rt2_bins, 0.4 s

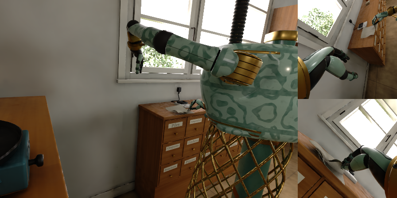R 147 -454 798, 62 -48 -62, 49 -37 79, 0, tips 13 33 105, 19 42 105, 5 43 107. L 431 -103 1035, 0 1 -100, -9 100 1, 46, tips 13 -9 105, 17 -69 105, 3 -69 105. Camera 217 682 1088, 19 -96 -22, -98 -21 7

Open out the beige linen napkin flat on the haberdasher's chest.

0 148 137 141 163 172 128 255 128 128 128 128 128 128 128 128 128 129 128 128 128 128 128 108 128 128 128 128 128 128 128 128 128
